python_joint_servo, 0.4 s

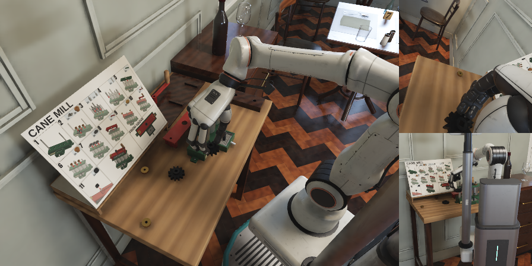R joints -9 -14 118 13 90 -117, 382 198 155, -4 3 -100, -1 100 3, 33, tips 22 41 175, 33 94 177, 9 97 177, -14 61 79, -31 59 72. Torso joints 379. Camera -29 578 792, 53 -43 -73, -63 -78 0
arm.servo_j([-0.158, -0.253, 2.065, 0.234, 1.570, -2.048])
arm.gripper.move(0.033)
arm.move_thumb(0.022, 0.041, 0.175)
arm.move_index(0.033, 0.094, 0.177)
arm.move_middle(0.009, 0.097, 0.177)
arm.move_ring(-0.014, 0.061, 0.079)
arm.move_little(-0.031, 0.059, 0.072)
torso.move(0.379)

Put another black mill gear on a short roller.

arm.servo_j([0.023, -0.258, 1.882, 0.175, 1.590, -1.763])
arm.gripper.move(0.018)
arm.move_thumb(0.023, 0.060, 0.170)
arm.move_index(0.032, 0.085, 0.175)
arm.move_middle(0.008, 0.088, 0.174)
arm.move_ring(-0.015, 0.060, 0.079)
arm.move_little(-0.030, 0.059, 0.073)
